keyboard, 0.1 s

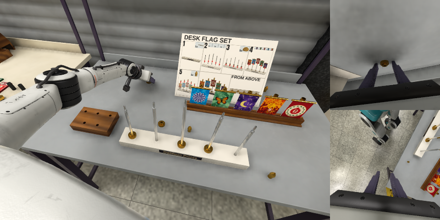R 425 221 -23, 0 100 0, -8 0 100, 38. L -95 541 724, 25 72 64, -93 0 37, 51. Base. Head 25 48. Camera 559, 0 74 67, 100 0 0

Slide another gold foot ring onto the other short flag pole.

L> x10
